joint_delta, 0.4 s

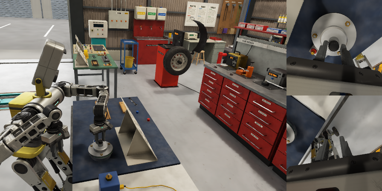R joints 103 87 -69 132 -66 114 -110, 263 -333 231, 0 0 -100, -35 -94 0, 29. L joints 91 3 -87 88 90 -93 40, 396 -64 111, 0 0 -100, -70 -71 0, 34. Torso joints 398. Base. Camera 657 -1073 886, -2 91 -41, 100 5 6

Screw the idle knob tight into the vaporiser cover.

R498502498502498497499500 L495498504497495494999500 T502 B500500500
